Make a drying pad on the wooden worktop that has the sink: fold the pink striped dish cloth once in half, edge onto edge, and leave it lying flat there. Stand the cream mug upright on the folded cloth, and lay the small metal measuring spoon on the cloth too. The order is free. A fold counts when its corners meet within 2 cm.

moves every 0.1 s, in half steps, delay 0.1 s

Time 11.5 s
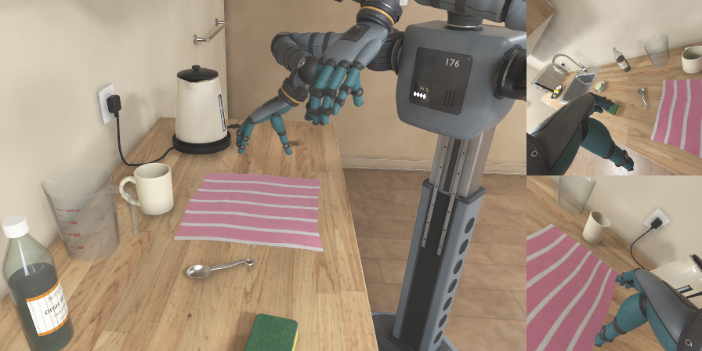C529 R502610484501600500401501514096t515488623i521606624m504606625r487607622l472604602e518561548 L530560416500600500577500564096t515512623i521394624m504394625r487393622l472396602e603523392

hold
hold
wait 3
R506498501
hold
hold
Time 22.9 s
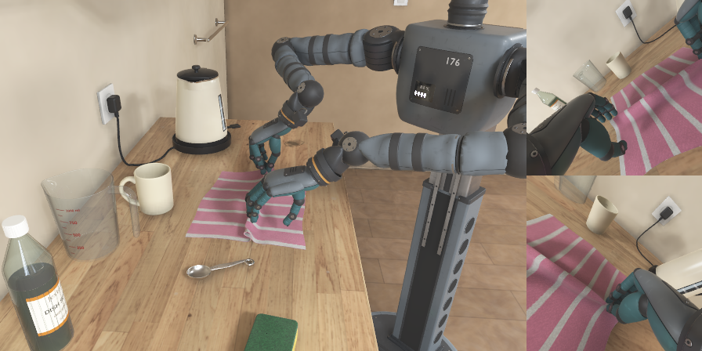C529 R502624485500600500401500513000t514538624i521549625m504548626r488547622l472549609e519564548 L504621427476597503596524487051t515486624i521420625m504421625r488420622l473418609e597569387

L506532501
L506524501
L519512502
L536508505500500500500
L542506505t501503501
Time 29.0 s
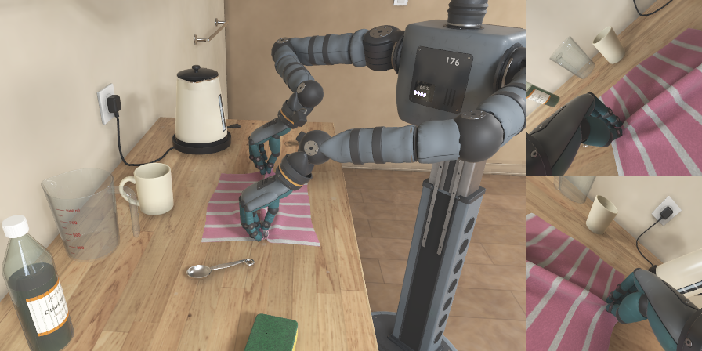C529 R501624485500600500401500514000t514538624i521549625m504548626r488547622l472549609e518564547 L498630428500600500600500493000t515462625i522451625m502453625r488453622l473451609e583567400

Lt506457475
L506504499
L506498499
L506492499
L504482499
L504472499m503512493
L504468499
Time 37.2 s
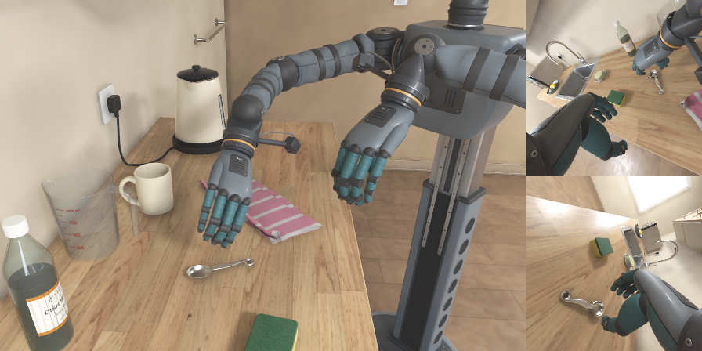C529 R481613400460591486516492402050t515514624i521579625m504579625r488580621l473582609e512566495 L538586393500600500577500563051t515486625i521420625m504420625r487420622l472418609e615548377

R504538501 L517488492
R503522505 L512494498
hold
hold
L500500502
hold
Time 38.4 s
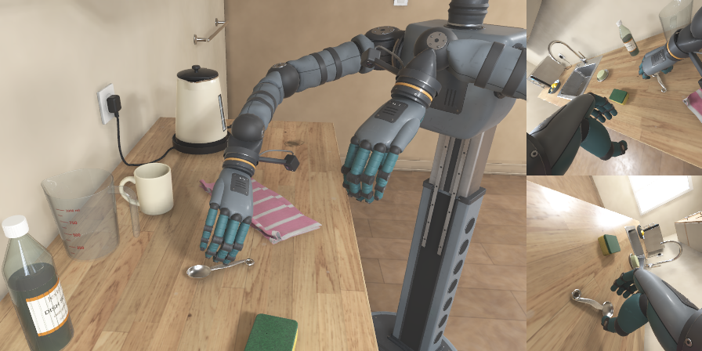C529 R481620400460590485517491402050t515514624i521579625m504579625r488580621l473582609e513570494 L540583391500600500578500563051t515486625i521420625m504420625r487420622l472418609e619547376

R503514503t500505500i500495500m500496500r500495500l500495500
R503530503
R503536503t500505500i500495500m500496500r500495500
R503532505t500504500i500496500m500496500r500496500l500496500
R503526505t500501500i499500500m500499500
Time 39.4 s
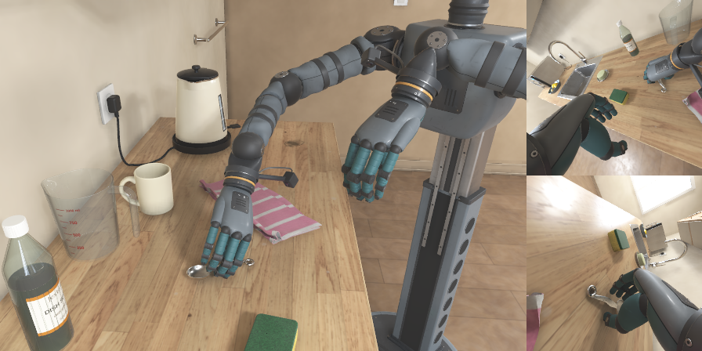C529 R481630400460590485517492402036t514522624i521571625m504573625r488572621l473574609e515574492 L540583392500600499577500563051t515486625i521420625m504420625r487420622l472418609e619547376

Rt502507499i500497499m500498500r500494500l500495500 L500500502
Rt501506499i500496499m500497500r500493500l500494500
Rl500494500
Rt501503500m500498500r500497500
Rt501503500i500498500m500498500r500498500l500498500
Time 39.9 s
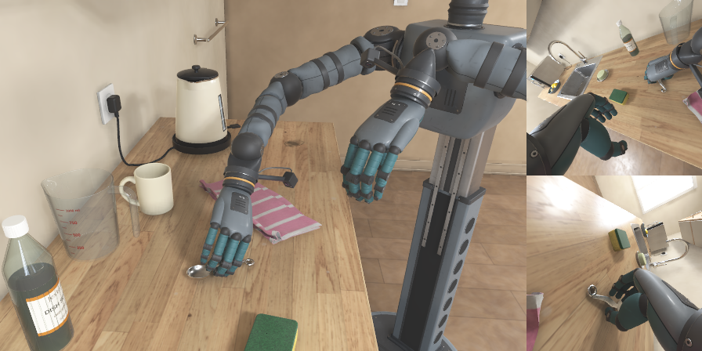C529 R481630400460591486517492402022t515530623i521566624m504570625r488566621l472568609e515574492 L540583392500600500577500563051t515486625i521420625m504420625r487420622l472418609e619547377

Rt501503500i500498500m500498500r500498500l500498500
Rt501503499i500497500m500497500r500498500l500498500
Rt500503499m500497500r500498500l500497500
Rt500501500r500498500
Rt500502500i500498500m500498500r500498500l500498500
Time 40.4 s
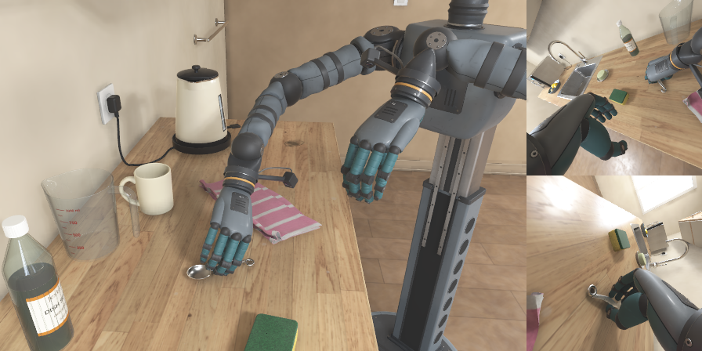C529 R481630400460591485517492402014t516535622i521562624m504566625r488563621l472564609e515574492 L540583392500600500577500563051t515486625i521420625m504420625r487420622l472418609e619547376

Rt500502500i500498500r500498500
Rt500503500i500498500m500498500l500499500
Rt500501500r500498500l500498500
Rt500498501i500499500
R503498503r500498500l500498500
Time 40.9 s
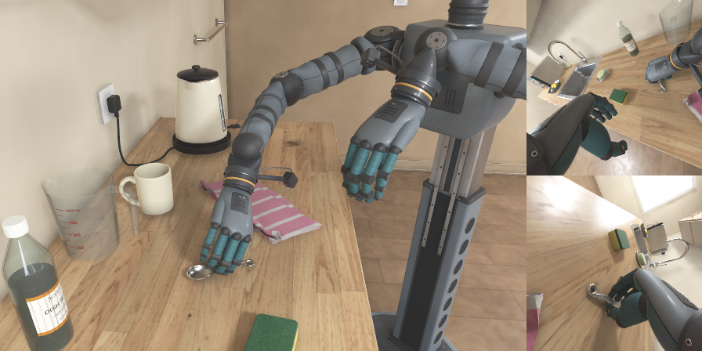C529 R481630400460590485517492402011t516536622i521561624m504563625r488560621l472562609e515574492 L540583391500600500577500563051t515486625i521420625m504420625r487420622l472418609e619547376

R503486503
R503470505
R506458509r500499500l500499500
R508454517t499498501i500501501m500499501r500499500l500497500
R509456523t499501501i500498501m500496501r500496500l500495500
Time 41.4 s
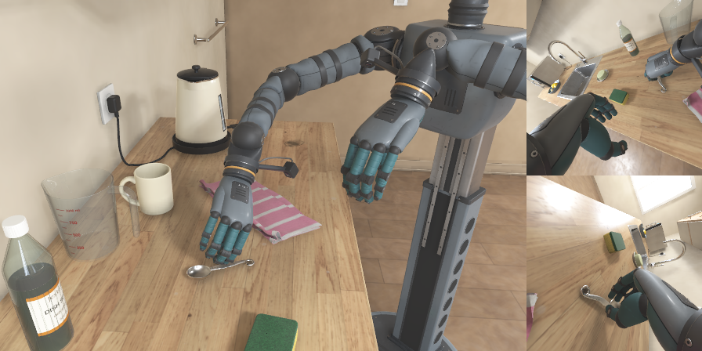C529 R481625401460590486517492402012t516534623i521560624m504563625r488558621l472560609e513572494 L540583391500600500577500563051t515486625i521420625m504420625r487420622l472418609e619547376

R509464525r500496500l500494500
R508480517t500504500i500495500m500494499r500496500l501495500
R504494507t500504500i500495500m500494500r500496500
Rt500504500i500495500m500495500
R502500502t500504500i500495500m500495500
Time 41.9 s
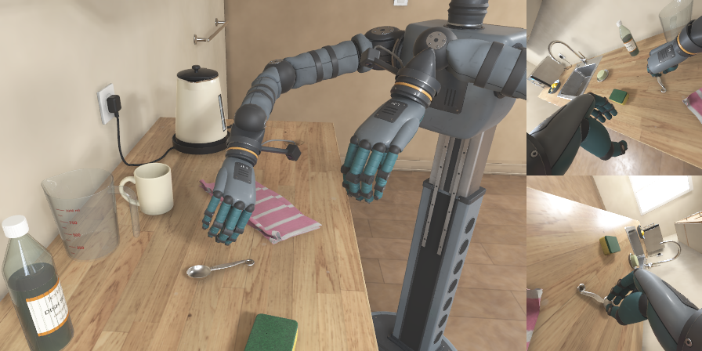C529 R482617405460590485517492402003t515537624i521556626m504556625r488552621l473553609e511569500 L540583392500600500577500563051t515486625i521420625m504420625r487420622l472418609e619547376

Rt500504500i500495500m500496500
Rt500504500m500497500
Rt500503499i500497499m500499499
R502500502t501505498i499496498m500499499
R501508496t501499499i500502499m500504500r499505501l499505500
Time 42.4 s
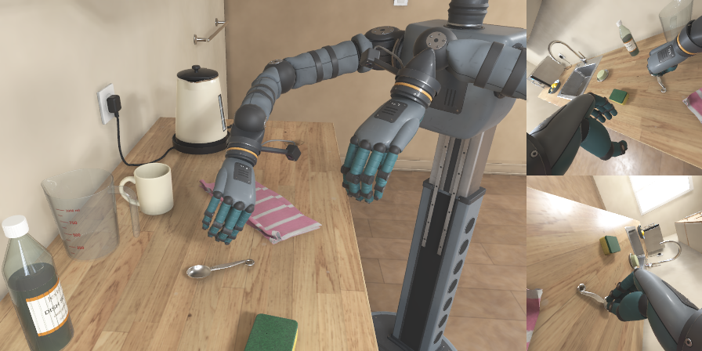C529 R482617405460590485517492402000t515541624i521551626m504551625r488551621l473553609e511569500 L540583392500600500577500563051t515486625i521420625m504420625r487420622l472418609e619547376

R499516488t500490500i500513501m500512501r500509500l499511500
R499520484t500485501i500511500m500516501r500513500l499512500
R499520486498500500500t500486501i500513500m500513500r501509499l500513500
R499522488r500509500
R500524492i500505500l501505500
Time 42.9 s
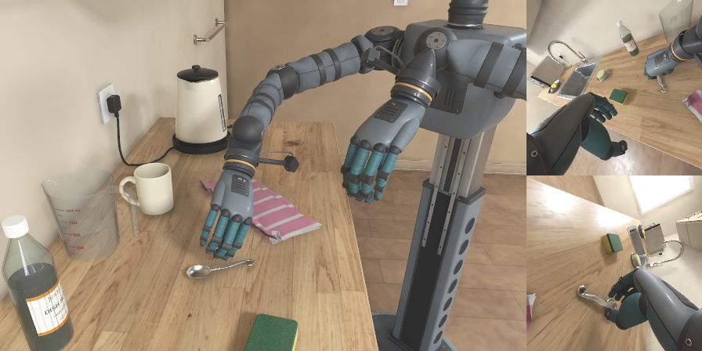C529 R481622401460590485517491402023t515527625i521565625m504567625r488564621l472567609e513571496 L540583391500600500577500563051t515486625i521420625m504420625r487420622l472418609e619547377

R502524498
R502522502
R502520502
R502516502
R503510503
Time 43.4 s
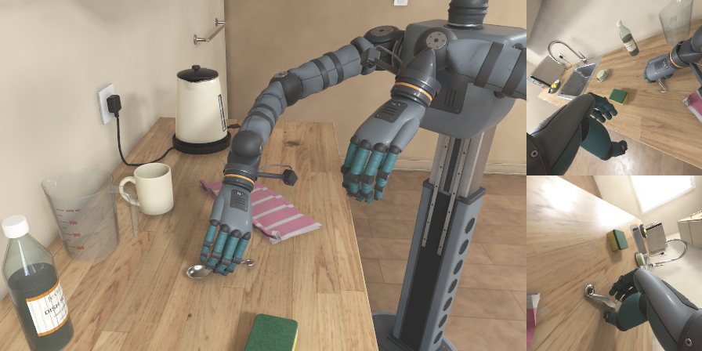C529 R480629400460590485517491402027t515525625i521568625m504568625r488569621l473570609e515574493 L540583392500600500577500563051t515486625i521420625m504420625r487420622l472418609e619547376

R503506503
R503506503
R503506503
hold
hold
R503492503t501500500
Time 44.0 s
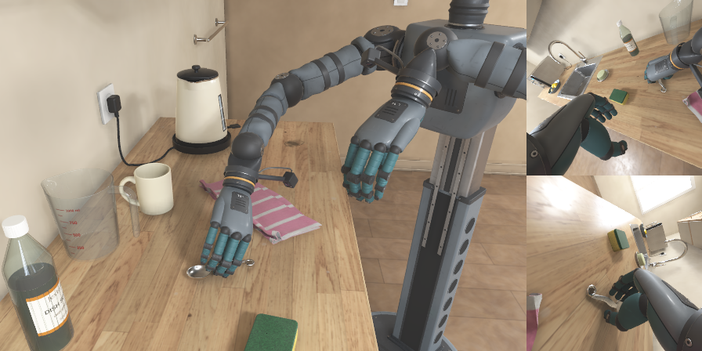C529 R481630400460590485517491402028t514525625i521568625m504568625r488569621l473570609e515575492 L540583392500600500577500563051t515486625i521420625m504420625r487420622l472418609e619547377

R503480503
R503468503
R503468505
R503480505
hold
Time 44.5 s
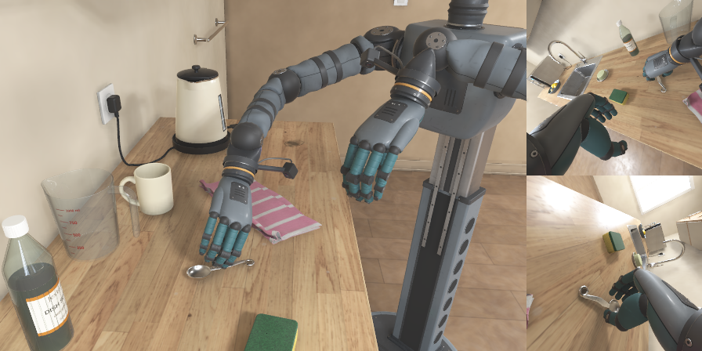C529 R480625400460590485517491402027t515525624i521568625m504568625r488569621l473570609e514573494 L540584391500600500577500563051t515486625i521420625m504420625r487420622l472418609e619547376

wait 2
R504498501
Rt500496501i500506501m500497498r500499500
Rt500485502i498518502m501484486r500490495l501496499
Rt500472500i496530500m502475467r502475476l505477488
Rt500468498i495530497m502482461r503472455l507468469
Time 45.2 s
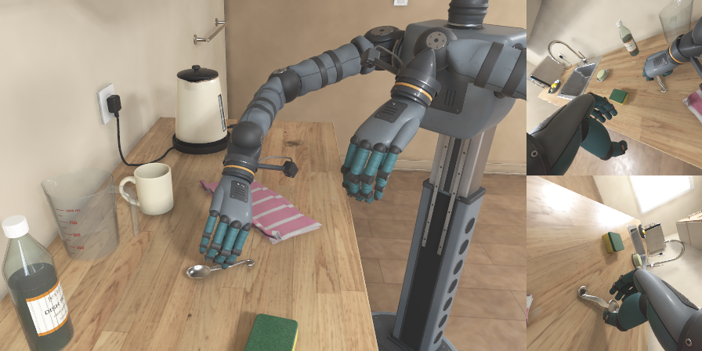C529 R480624400460590485517491402030t515523625i521571626m504566624r488568621l473570609e514573494 L540583392500600500577500563051t515486625i521420625m504420625r487420622l472418609e619547376

Rt500476497i496520496m501492466r503483457l504477458
Rm501498484r501497471l502491466
Rm500498493r500501490l500500481
Rm500500496r500501495
Rt500502501i500493502m500501497r500500497l500501497
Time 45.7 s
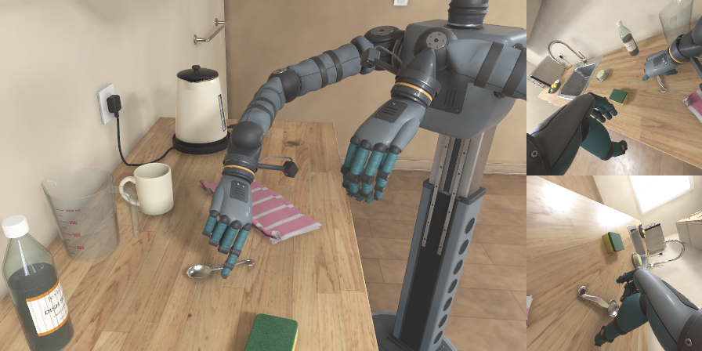C529 R480624400460590485517491402071t515488623i515606624m506542577r490540569l479538563e514573494 L540583392500600500577500563051t515486625i521420625m504420625r487420622l472418609e619547376

R502500502t500508502i500489502
R502500502500498502500t500513501i500487501l500500499
R502502502t500513501i500488495
R502502502502498500500i499489490
R502502502502496500500i500488483
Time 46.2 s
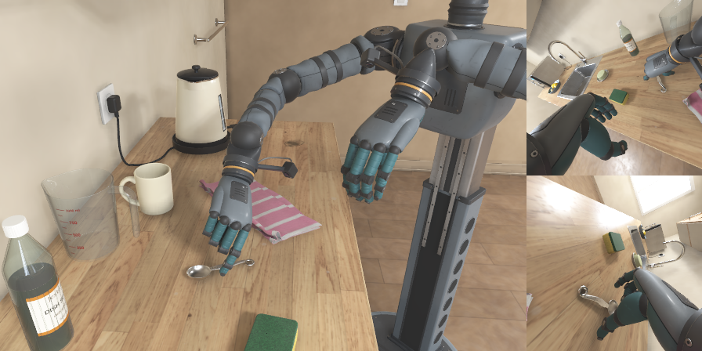C529 R480624400459590485518492402053t515499626i515590625m506543574r491540566l479539560e514573493 L540583392500600500577500563051t515486625i521420625m504420625r487420622l472418609e619547376

R500500502t500501498i501489487
R501502504502496502500t500505493i502490492
R500502502t500509486i501490498
R500502502502496502500t501511483i501495500
R502504502502496502500t501510487i501495500
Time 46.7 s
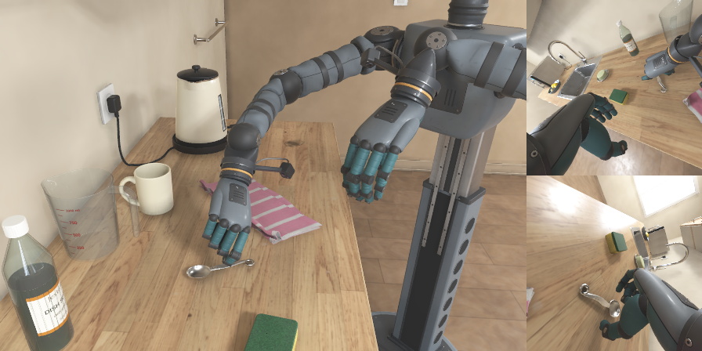C529 R480625400460590485521493403036t516507622i517574608m506543574r491540566l479539560e515573492 L540583392500600500577500563051t515486625i521420625m504420625r487420622l472418609e619547376

R502504502502496500500t501510494
R500504502502496500500t501510498
R500502502502496502500t500501499i500498499
R500502502502496502500t500503499i501494498m500500498r500501498l500500498
R502502502502496502500t500500501i499500500m500501500r500501500l501500500
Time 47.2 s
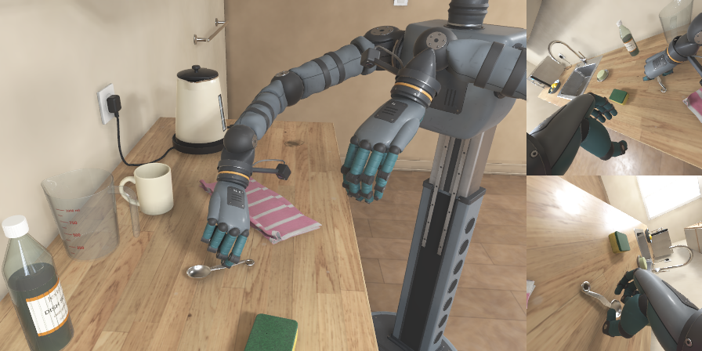C529 R479627400460590486525496403017t517523606i518567608m506543574r491540566l479539560e515573490 L540583392500600500577500563051t515486625i521420625m504420625r487420622l472418609e619547376

R502502502502496502500t500503500i499502501m500500501
R502502502502496500500i499501501m500500501l500500501
R501502504502498500500t501503500i500501501
R503502503502498502500
R503500503502496502500t500501500i500501500
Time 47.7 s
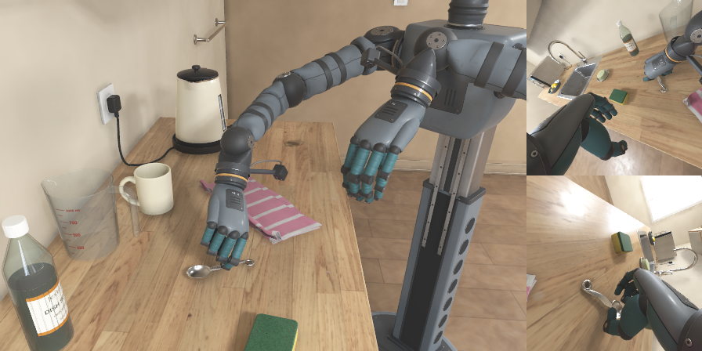C529 R479628399460591486529498404014t517526606i517566608m506544574r491541566l479539560e516574488 L540583391500600500577500563051t515486625i521420625m504420625r487420622l472418609e619547376

R502500502
R502500502500498500500
hold
R501500504500498500500
hold
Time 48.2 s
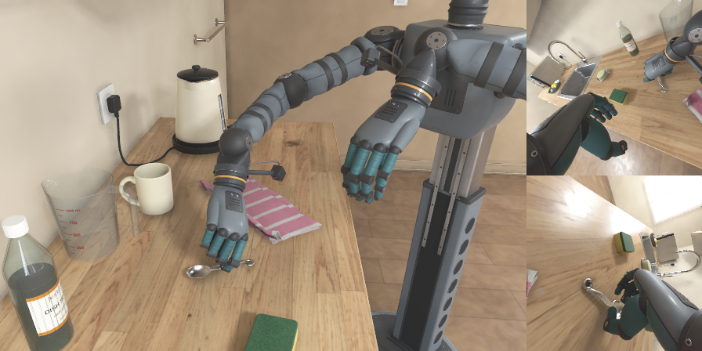C529 R478628399460591486531499405013t517527606i517567608m506544574r491541566l479539560e517574487 L540583391500600500577500563051t515486625i521420625m504420625r487420622l472418609e619547376

hold
hold
R505508503
R505518503
R503522503
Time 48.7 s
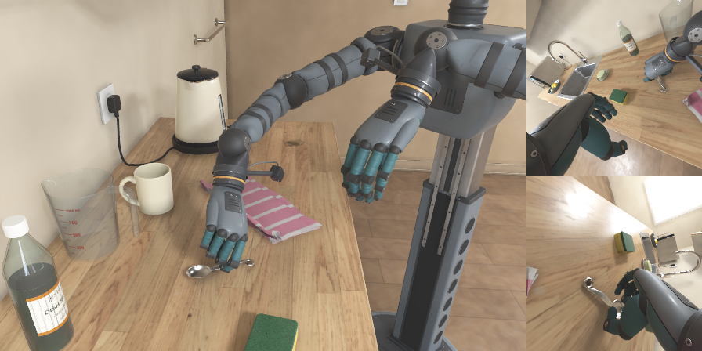C529 R478629399460591486532499405013t517527606i517567608m506544574r491541566l479539560e517574486 L540583392500600500577500563051t515486625i521420625m504420625r487420622l472418609e619547376

R503520503
R503516503
R505512503
hold
R505504505502500502500
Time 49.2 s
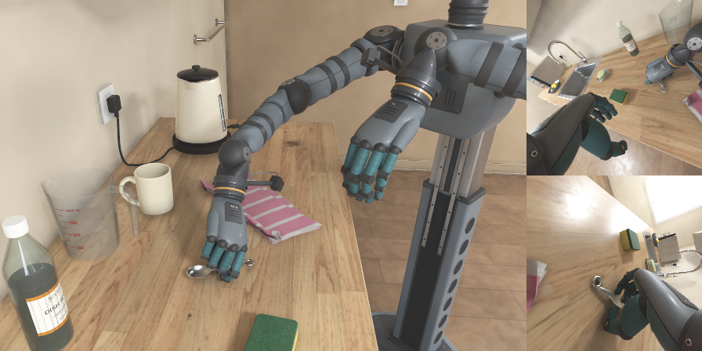C529 R478634399460591486531499405013t517527606i517567607m506544574r491541566l479539560e519577484 L540583392500600500577500563051t515486625i521420625m504420625r487420622l472418609e619547376

hold
hold
Rt501503500i500498501
Rt501505500i501496501
hold
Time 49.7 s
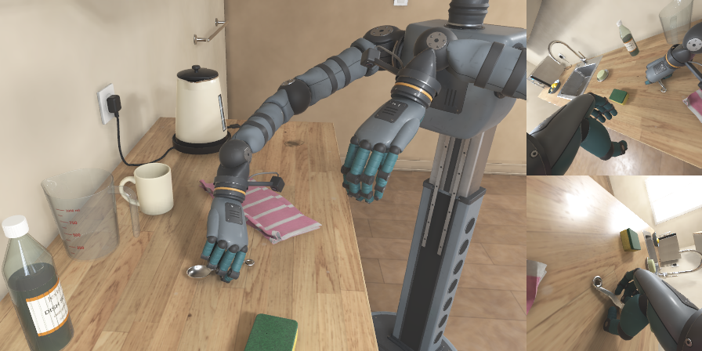C529 R478634399459590486531500405013t517527606i517566607m506544574r491541566l479539560e519577484 L540583392500600500577500563051t515486625i521420625m504420625r487420622l472418609e619547376

R504504507i500496500
Rt500502500i500496500
Ri500496501
Rt500502500i500496501
Rt500503500i500496501
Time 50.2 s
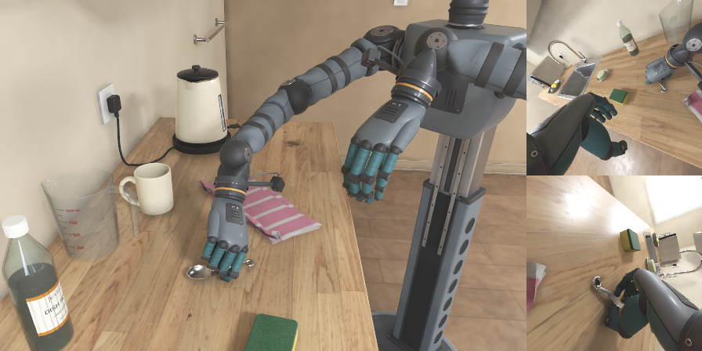C529 R478634399460590486531500405005t517532606i518561607m506543574r491541566l479539560e519577484 L540583391500600500577500563051t515486625i521420625m504420625r487420622l472418609e619547376

Ri500496500
R502504508t500500501i500498500
Rt500500499r499500499
Rt501502498i501497498m500500497r499500497l501500497
hold
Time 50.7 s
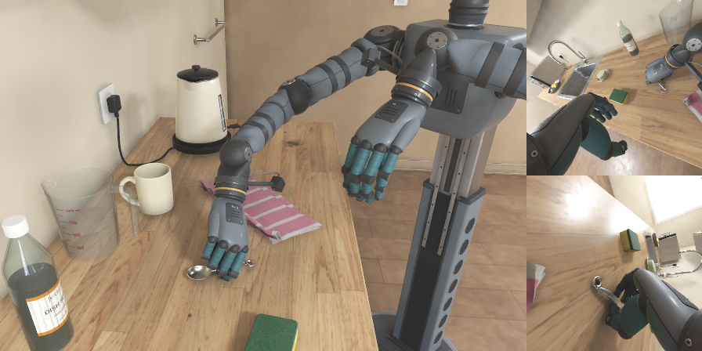C529 R478634398460590486532500405002t517534606i518559607m506543574r491541566l479539560e519577484 L540583391500600500577500563051t515486625i521420625m504420625r487420622l472418609e619547376

Rt500503499i500497499m500500497r500500497
R504502507i500497500m500500497r500500497l501500497
Rm500500497
Rm500500497r500500497
Rm500500497r500501497l500501498
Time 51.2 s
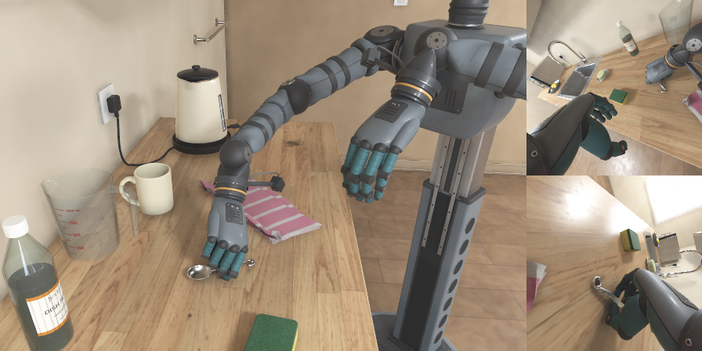C529 R478634399460590486531500405001t517534606i518558607m506544570r490540562l479539556e519577484 L540583392500600500578500563051t515486625i521420625m504420625r487420622l472418609e619547377

hold
Rt501503499m500500497
R502496508m500501498r500501499l500501499
R504490507
R503484505r500501499
R503478503t500502499i500498499m500500501r500501500l500500501
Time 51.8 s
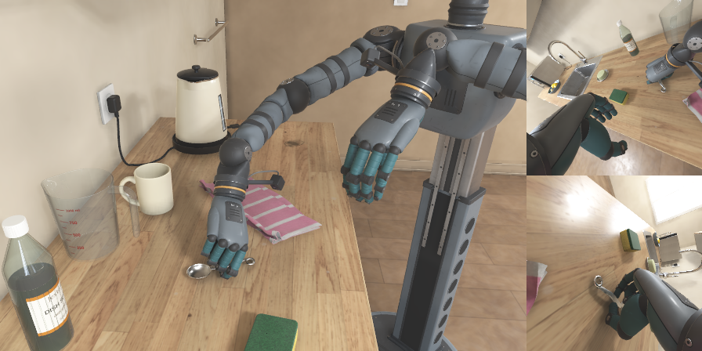C529 R478633399460591487532500405002t518534606i518558608m506544565r490542558l478541552e519576485 L540584391500600500577500563051t515486625i521420625m504420625r487420622l472418609e619547377

R503478503m500500502r500500501
R505478503r500499502l500500502
R505476503m500500502
R503474503
R503482503e499488496
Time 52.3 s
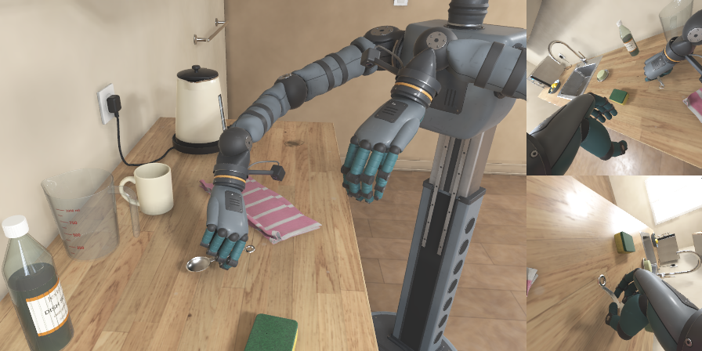C529 R478628399459590487532500405002t518534606i518558608m506544567r490541560l478541554e517574486 L540583391500600500577500563051t515486625i521420625m504420625r487420622l472418609e619547376

Re501492494
hold
hold
R510490518500508500500
R520480535500516500500
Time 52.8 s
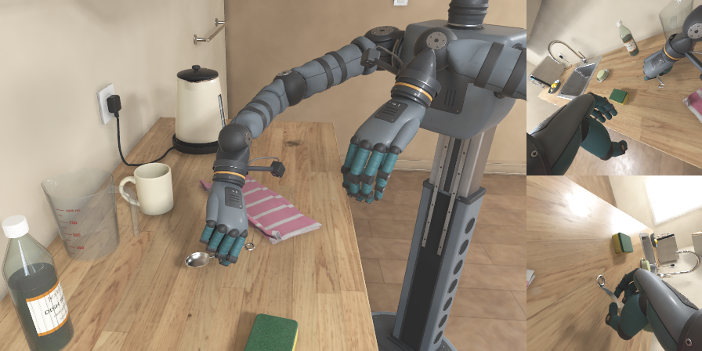C529 R478626399460590487532500405002t518534606i518558608m506544567r490541560l478541554e516572487 L540583391500600500577500563051t515486625i521420625m504420625r487420622l472418609e619547376

R531476551500522500500
R537476560500526498500
R540480563500528498500l501499500
R540486563500530498500i501497498
R538492562500532500500t500503499i501496498m500500499r500501499l501500499
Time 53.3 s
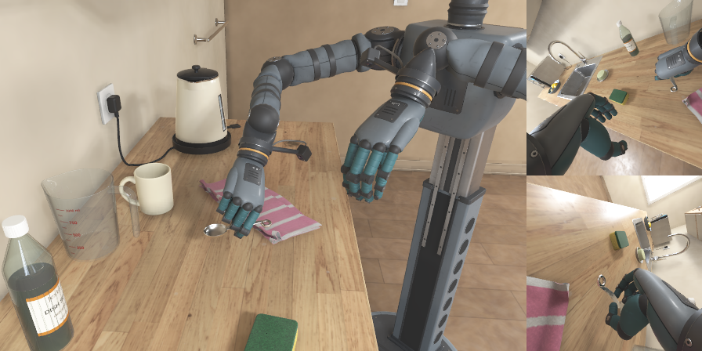C529 R487620414457590496509500400002t518534606i518558608m506544567r490541560l479540554e510568504 L540583392500600500577500563051t515486625i521420625m504420625r487420622l472418609e619547376

R537496560500534500500
R538500562502536498500m500500498r500501498l500501498
R538504565502536498500e501504526
R539506567500536500500e502504528
R538508564500534500500
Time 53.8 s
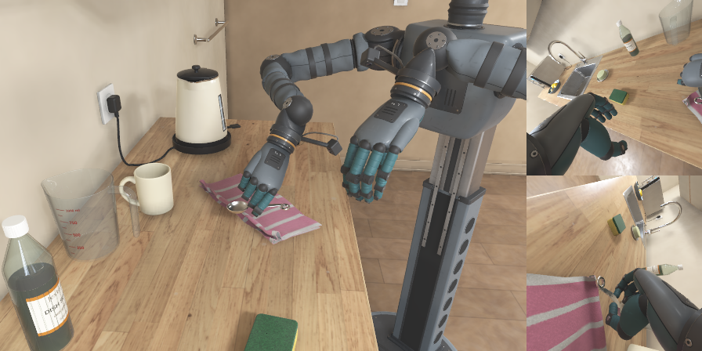C529 R496620432459591510476500403002t518534606i519558607m506544565r490542558l479541553e510570516 L540583392500600500577500563051t515486625i521420625m504420625r487420622l472418609e619547377

R531512551502532500500
R522516536502528500500
R518528529502518500500
R515536523t500502499i500498499
R510536516500504500500i500498500m500500501r500500501l500500501
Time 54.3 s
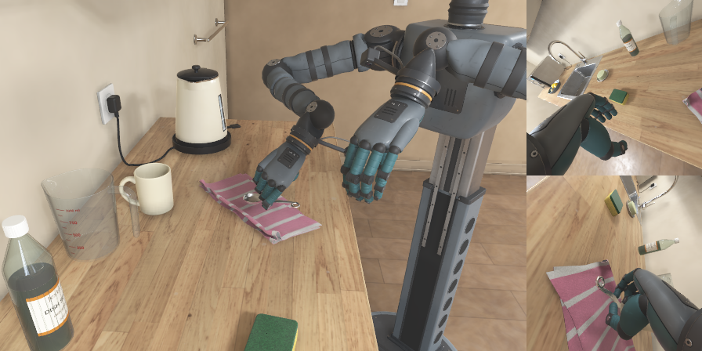C529 R503624443462591519454500411001t518534606i519558607m506544565r490542558l479541552e511573520 L540583392500600500577500563051t515486625i521420625m504420625r487420622l472418609e619547377

R506534509m500500502l500499502
R504528501500502500500r500499502
R502518500
R502510502
R502502502
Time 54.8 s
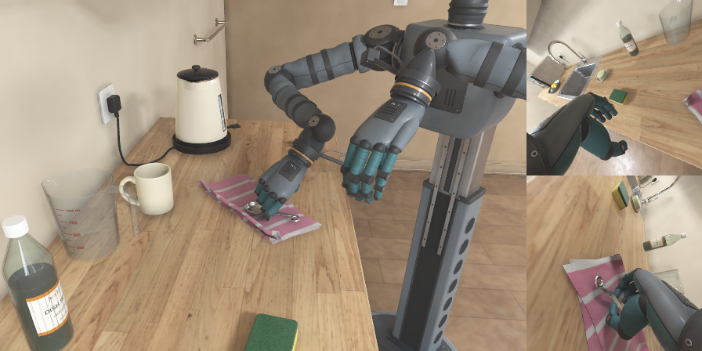C529 R504633445463591520452500412002t518534606i518558608m506544567r490541560l478540554e513577521 L540583392500600500577500563051t515486625i521420625m504420625r487420622l472418609e619547377

hold
hold
hold
hold
R500498498
hold
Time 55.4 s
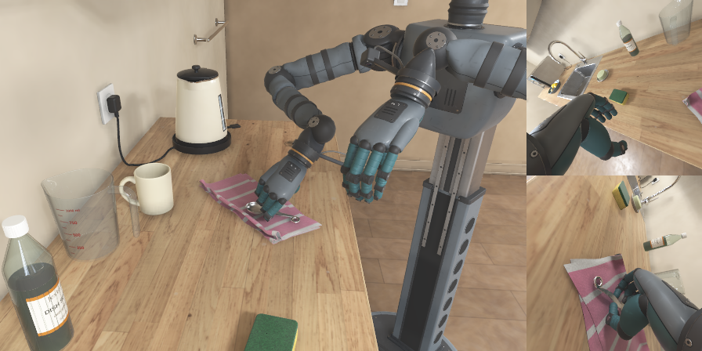C529 R504633445463591520452500412002t518534606i518558608m506544567r490541560l478540554e513578521 L540583392500600500577500563051t515486625i521420625m504420625r487420622l472418609e619547377

hold
hold
Rt500501500i500499499
R502498502t500501500i500499500
R502494502t500499500i500501500
R502492502t500498500i500502500
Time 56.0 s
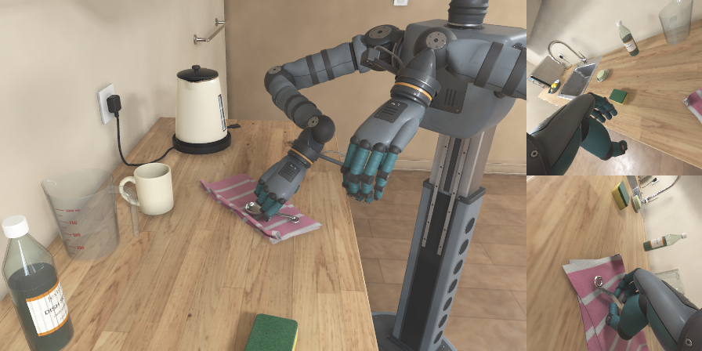C529 R504633445463591520452500412002t517534606i518558608m506544567r490541560l478540554e513577520 L540583392500600500577500563051t515486625i521420625m504420625r487420622l472418609e619547377

R502488502t500497500i500503500
R502480502t500497500i500503500
R500466502500498500500t500492501i499509499m500500503r500500502l500500502
R497450503500496500500t499488500i498513499m500499505r500499503e491468504
R478436505500496500500t498486504i497516502m500499505r500498503l500500503
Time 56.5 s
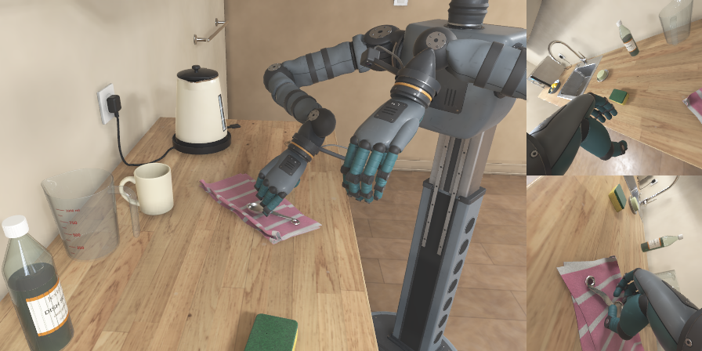C529 R504629445463591520453500412008t517530606i518562608m506544567r490541560l478540554e512576521 L540583392500600500577500563051t515486625i521420625m504420625r487420622l472418609e619547377

R459430509500492502500t497484510i498517510m500500504r500499503
R439442513501482504500t498485515i499514517
R428456515501472506500t502482513i500516513r500501503l501499502
R415462516501468506500t502482507i500517506
R408464517501470506500t501485502i500515500
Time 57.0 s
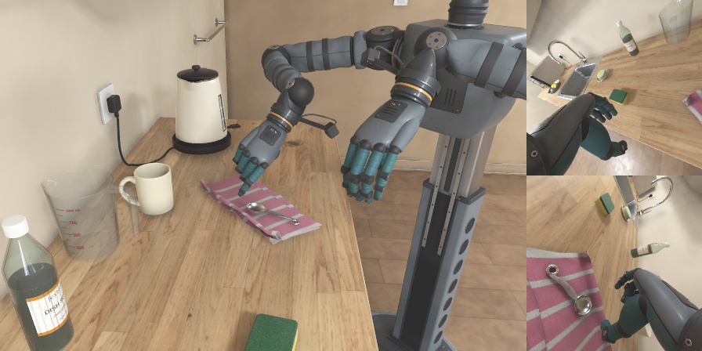C529 R490612447458589515466499406047t515504622i515590624m506544574r490540565l478540558e511565530 L540583392500600500577500563051t515486625i521420625m504420625r487420622l472418609e619547376

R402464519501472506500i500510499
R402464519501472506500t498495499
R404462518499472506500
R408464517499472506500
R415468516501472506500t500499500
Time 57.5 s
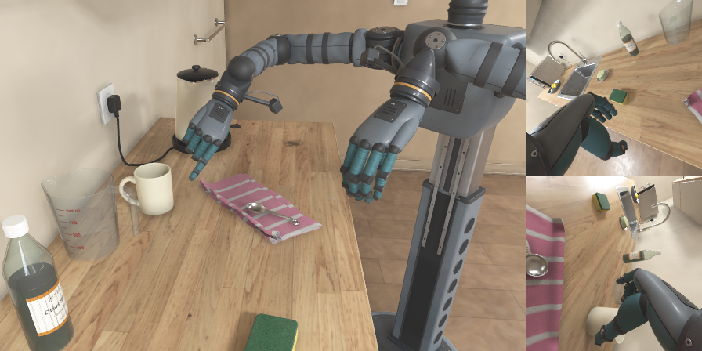C529 R463603452451587503492499400070t515489623i515604624m506544574r491540566l479539559e512560536 L540583392500600499577500563051t515486625i521420625m504420625r487420622l472418609e619547376

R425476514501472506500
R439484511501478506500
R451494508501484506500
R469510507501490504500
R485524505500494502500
